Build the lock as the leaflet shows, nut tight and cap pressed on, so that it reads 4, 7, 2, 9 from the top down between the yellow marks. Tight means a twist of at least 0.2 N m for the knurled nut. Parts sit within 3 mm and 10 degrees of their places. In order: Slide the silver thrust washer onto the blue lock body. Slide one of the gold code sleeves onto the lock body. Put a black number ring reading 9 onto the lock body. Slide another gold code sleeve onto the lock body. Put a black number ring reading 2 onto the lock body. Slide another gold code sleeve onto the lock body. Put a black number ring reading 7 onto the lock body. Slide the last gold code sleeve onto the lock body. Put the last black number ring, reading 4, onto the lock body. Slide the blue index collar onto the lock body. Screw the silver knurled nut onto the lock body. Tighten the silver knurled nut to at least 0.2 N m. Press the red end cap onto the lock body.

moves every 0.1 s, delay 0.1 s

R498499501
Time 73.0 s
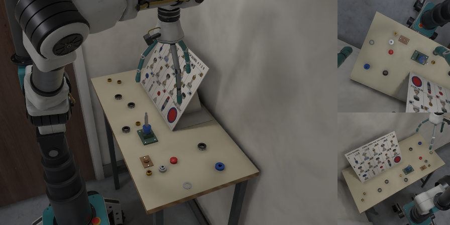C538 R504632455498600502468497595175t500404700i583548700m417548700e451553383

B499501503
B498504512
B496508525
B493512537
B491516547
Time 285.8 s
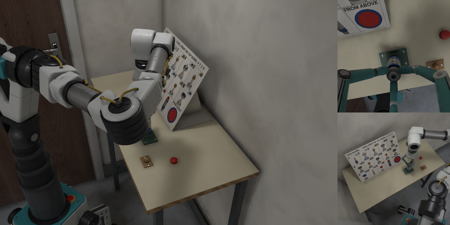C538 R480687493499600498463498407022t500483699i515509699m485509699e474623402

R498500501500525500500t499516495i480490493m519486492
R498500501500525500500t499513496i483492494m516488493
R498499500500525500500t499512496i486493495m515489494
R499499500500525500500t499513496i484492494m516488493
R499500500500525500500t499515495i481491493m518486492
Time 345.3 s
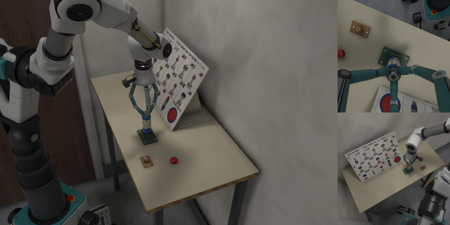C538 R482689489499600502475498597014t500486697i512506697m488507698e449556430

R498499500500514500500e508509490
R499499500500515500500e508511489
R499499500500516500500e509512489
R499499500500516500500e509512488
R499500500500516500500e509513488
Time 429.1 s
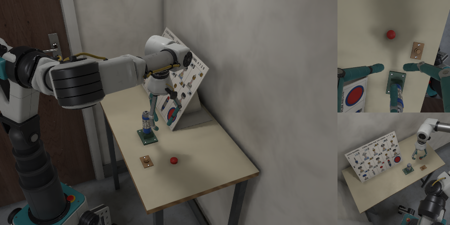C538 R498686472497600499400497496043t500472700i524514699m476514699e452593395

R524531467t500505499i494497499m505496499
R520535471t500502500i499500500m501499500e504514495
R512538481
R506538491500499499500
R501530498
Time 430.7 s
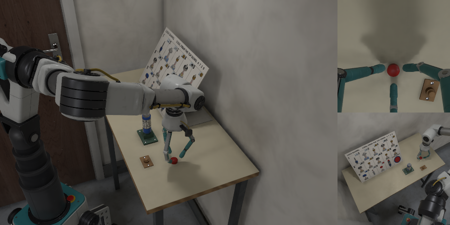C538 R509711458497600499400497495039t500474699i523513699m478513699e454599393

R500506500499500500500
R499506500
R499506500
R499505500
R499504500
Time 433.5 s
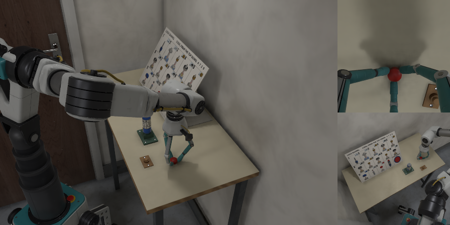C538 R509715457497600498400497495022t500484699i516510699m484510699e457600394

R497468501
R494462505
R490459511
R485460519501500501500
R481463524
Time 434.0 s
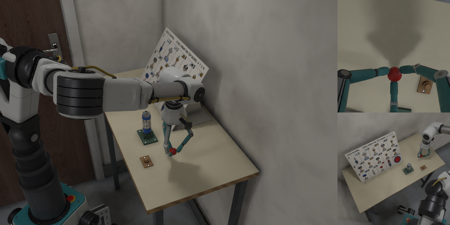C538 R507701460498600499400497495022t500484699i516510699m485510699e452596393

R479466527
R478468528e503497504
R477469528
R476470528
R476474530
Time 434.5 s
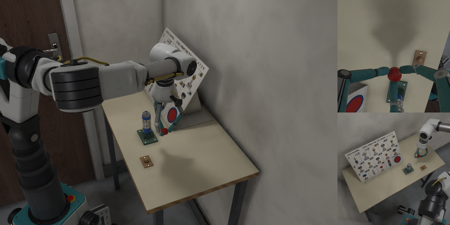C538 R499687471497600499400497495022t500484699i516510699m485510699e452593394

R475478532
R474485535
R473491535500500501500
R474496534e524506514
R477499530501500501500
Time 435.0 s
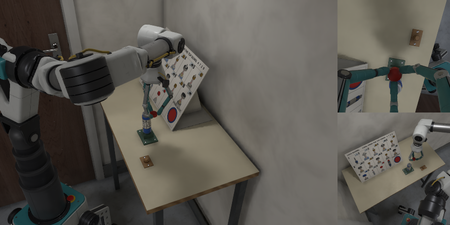C538 R488680485497600499400497495022t500484699i516510699m485510699e460592400

R484503521
R490505512
R494505505
R497502502t500510498i484491494
hold
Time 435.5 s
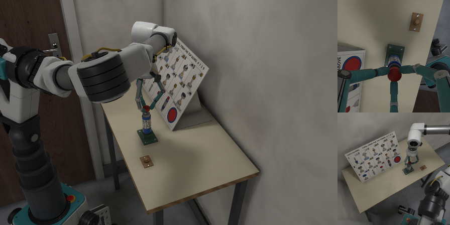C538 R483682492496600500400496495022t500484699i516510699m485510699e464594404

hold
hold
hold
R498499499
R498500499
R498502499501500499500
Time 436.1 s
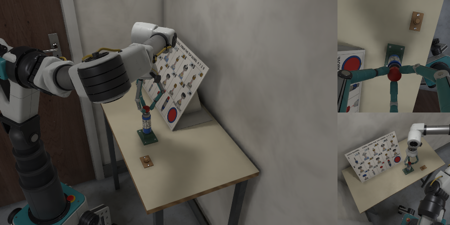C538 R483682492496600500400496495022t500484699i516510699m485509699e464594403

R498503499
R498503499
R498502499501500499500
R498502500
hold
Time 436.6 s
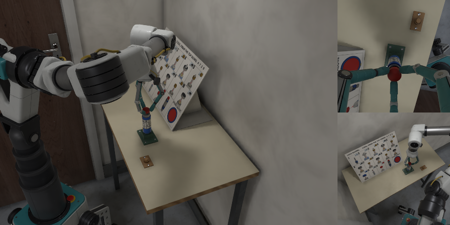C538 R483683492497600501400497495022t500484699i516510699m485509699e463594403

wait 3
R499499500
R499500500
hold
R498500500
R498500500
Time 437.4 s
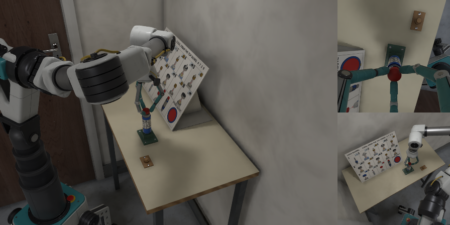C538 R483684492497600501400497495022t500484699i516510699m485509699e463594403

R498501500
hold
R498501500
R498501500
R498502500
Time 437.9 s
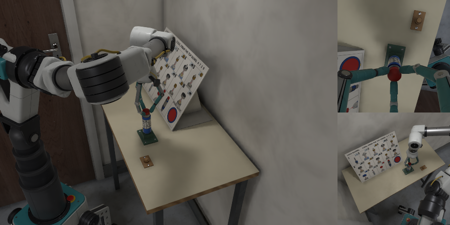C538 R483685492497600501400497495022t500484699i516510699m485509699e464594403

hold
R498502500
R499499500
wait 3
R498499500t500511496m515494495
hold
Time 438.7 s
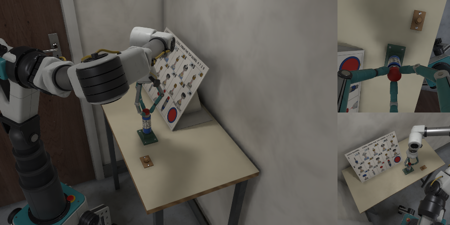C538 R483685492497600501400497495022t500484699i516510699m484509699e464594403

hold
R498500500
R498502500
hold
R499502500
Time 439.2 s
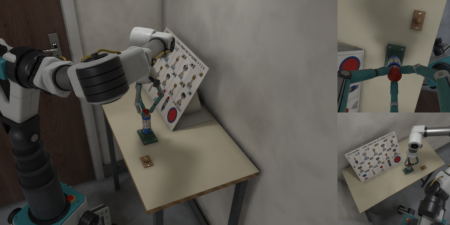C538 R483685492497600501400497495022t500484699i516510699m485510699e464594403

R499502500
R499503500
hold
hold
Rt500510497m514492495
hold
R498503500
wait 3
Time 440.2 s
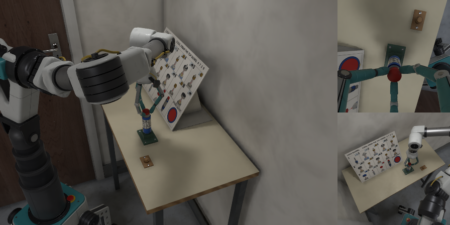C538 R482686492497600502400497495022t500484699i516509699m485510699e464594403

R499499500
hold
hold
hold
R499499500
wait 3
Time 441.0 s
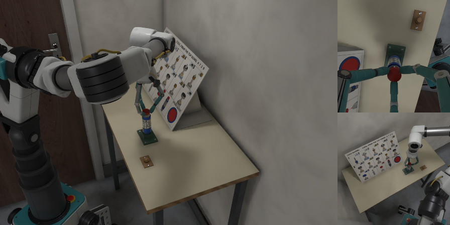C538 R483685492497600501400497495022t500484699i516510699m485510699e464594403

hold
R499499500
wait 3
Rt500506498i491494497m509495497
Rt500501500i498499500m501499500
Rt500499500i501500500m499500500
Rt500499500i501501500m499501500
Rt500498500i501501500m499501500
Rt500497500i502501500m498501500
R498499500m498501500
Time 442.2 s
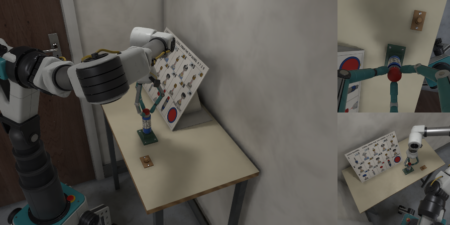C538 R483685492497600501400497495027t500482699i518511699m483511699e464594403

Rt500497500
hold
Rt500498500m499500500
Ri501500500
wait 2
R498498500
R497496500499500500500
R497493500
R498490500498500500500
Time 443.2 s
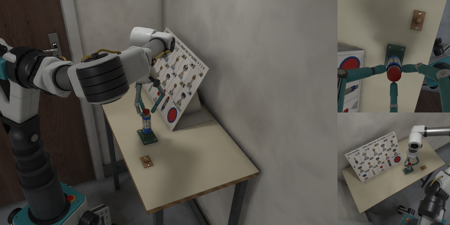C538 R482685492497600501400497495033t500477699i520512699m480512699e464594403

R498489500
R498490500
R498493500499500500500
hold
hold
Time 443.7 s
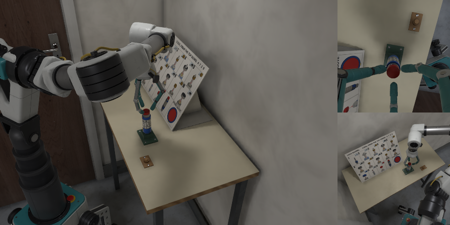C538 R482682492497600499400497495033t500477699i520512699m480512699e464593403

hold
hold
Rt500504500i496498500m504498500
hold
Rt500504500i496498500m504498500
Rt500504500i496498500m504498500
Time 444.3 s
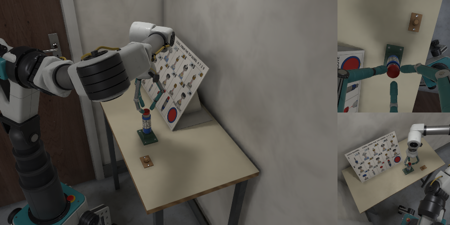C538 R482681491497600499400497495027t500480699i517510699m483510699e464593404

Rt500504500i496498500m503498500
Rt500504500i496498500m503498500
Rt500504500i496497500m503498500
Rt500504500i496497500m503498500
Rt500504500i496498500m503498500
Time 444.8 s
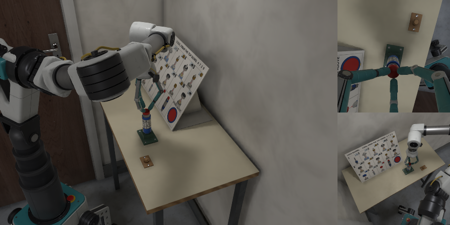C538 R482681491497600499400497495015t500486699i512507699m488507699e464593404

Rt500504500i496498500m503498500
Rt500504500i496498500m503498500
Rt500504500i496498500m504498500
Rt500504500i496498500m504498500
Rt500504500i497498500m504498500
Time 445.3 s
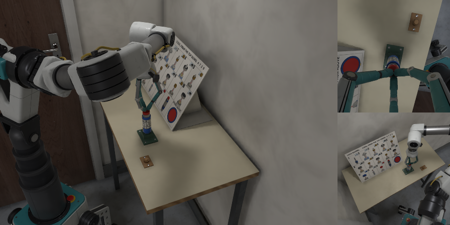C538 R482681491497600499400497495001t500493699i505504700m493504699e464593404

Rt500504500i497498500m504498500
Rt500503499i496497498m503498499
Rt500508497i489493495m510494496
Rt500513495i483490492m516490493
Rt500515494i481488491m519489491
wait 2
R499499500
hold
R499500500
R499500500
R499501501
R499502501
R499499500
hold
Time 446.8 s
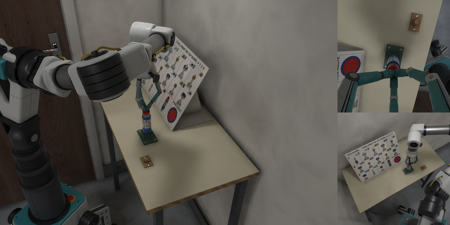C538 R482682492497600499400497495000t500496699i504503700m496503699e464593404

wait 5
R499501501
R499504501
R499506500
R499507500
R499508500
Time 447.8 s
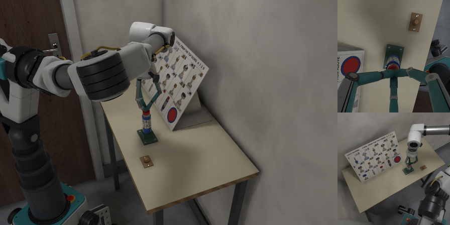C538 R482682492497600499400497495000t500496699i504503699m496503699e464593404

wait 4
R500509500
hold
hold
hold
R499508501
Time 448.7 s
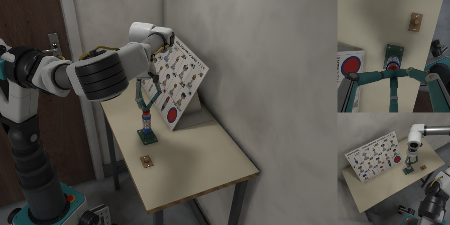C538 R482682492497600499400497495000t500496699i504503699m496503699e464593404

hold
hold
R499509500
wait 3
R500511501
R500513501
R499515500
R499516500m517490492
hold
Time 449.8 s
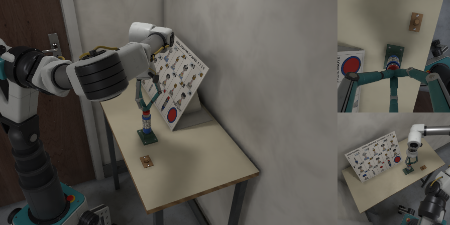C538 R482682492498600499400498495000t500496699i504503699m496503699e464593404

hold
R500516501
R500517501
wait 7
R500506501
R499510501
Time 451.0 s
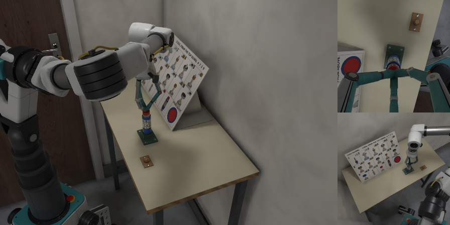C538 R482682492498600499400498495000t500496698i504503698m496503698e464593404

R499509501
R499506500
R499503500
R499501500
hold
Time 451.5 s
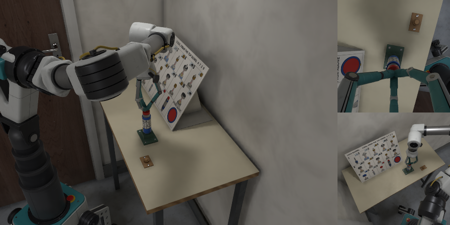C538 R482682491497600499400497495000t500496698i504503699m495503698e464593404

hold
hold
R499499501
hold
hold
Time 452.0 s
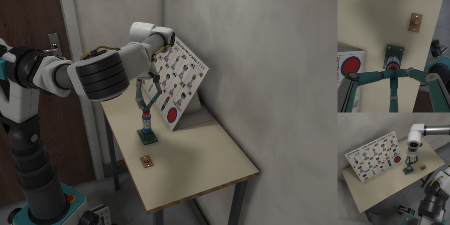C538 R482682491497600499400497495000t500496699i504503699m495503699e464593404

hold
hold
Rt500509496i487491493m513492494
Rt500494499i501500497m499500498
Rt500481501i515508500m486508501
Rt500480501i518510501m483510501
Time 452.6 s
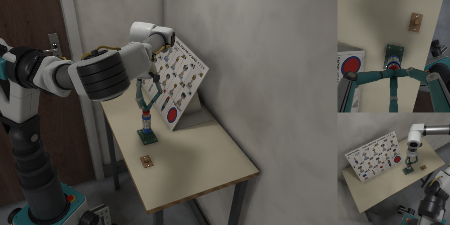C538 R482682492497600499400497495000t500492698i505503698m494503698e464593404

R498499500
Rt500495500
hold
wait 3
R498502500
R498504500
